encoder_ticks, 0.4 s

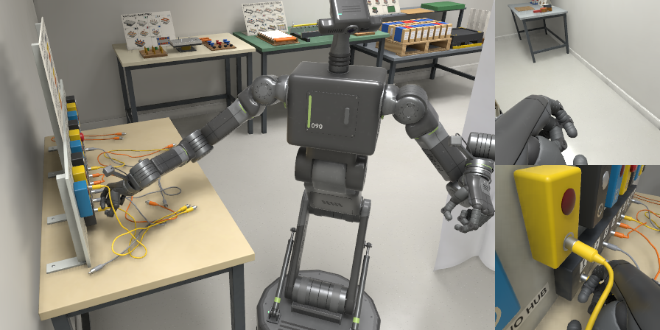R joints 17 48 -3 86 -1 -98 129, 424 -641 91, 43 -33 -84, -60 -80 0, 12, tips 17 28 106, 18 66 107, 7 43 74, -10 40 66, -22 40 58. L joints -2 38 35 137 55 -93 52, 363 354 237, 29 -48 -83, -86 -50 -1, 12, tips 17 -28 106, 18 -67 108, 6 -43 74, -10 -40 66, -21 -39 60. Torso joints 328. Base. Camera 1325 190 880, -82 -31 -48, -34 94 -2
2238,2593,2016,3030,2040,937,3517,12,17,28,106,18,66,107,7,43,74,-10,40,66,-22,40,58,2022,2482,2450,3605,2670,992,2642,12,17,-28,106,18,-67,108,6,-43,74,-10,-40,66,-21,-39,60,328,0,0,2048

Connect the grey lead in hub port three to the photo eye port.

2371,2495,1872,2954,1976,995,3504,12,17,27,106,17,66,107,7,43,74,-10,40,66,-22,40,59,2020,2480,2448,3603,2668,995,2640,12,17,-28,106,18,-66,108,6,-43,73,-10,-40,66,-21,-39,60,330,0,0,2048
